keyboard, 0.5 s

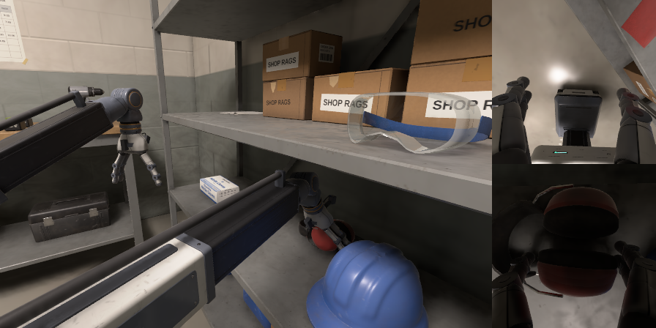R 257 435 691, 41 87 27, 55 0 -83, 120, tips 0 -69 145, 12 68 147, -12 68 147. L -345 243 727, 0 100 0, 97 0 -24, 126, tips 0 75 145, 12 -74 147, -12 -74 147. Camera 1018, 0 26 97, 100 1 0

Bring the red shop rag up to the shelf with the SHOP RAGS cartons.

R> a7 r20 s4 i2 l2 z2 thumb 0 -1 0 index 0 1 0 L> x11 thumb 0 -10 0 index 0 11 0 middle 0 11 0
